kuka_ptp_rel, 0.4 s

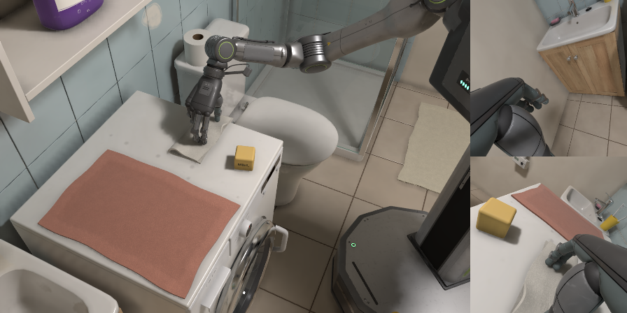R joints 30 35 80 60 -81 -40, 705 -394 25, 2 2 -100, 70 71 3, 90, tips 17 1 148, 28 109 149, 8 109 149, -12 48 78, -26 46 71. L joints 31 49 98 46 -88 14, 688 496 165, 0 0 -100, -100 0 0, 114, tips 18 13 147, 25 -124 148, 5 -124 149, -15 -125 145, -33 -123 122. Torso joints 761. Camera 957 555 992, -22 -63 -75, -95 33 1

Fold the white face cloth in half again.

R: PTP_REL {A1 0.66, A2 0.74, A3 1.18, A4 0.42, A5 -1.36, A6 1.07}
R: GRIP(91.2)
L: PTP_REL {A1 -0.04, A2 0.05, A3 0.05, A4 0.05, A5 0.03, A6 0.03}
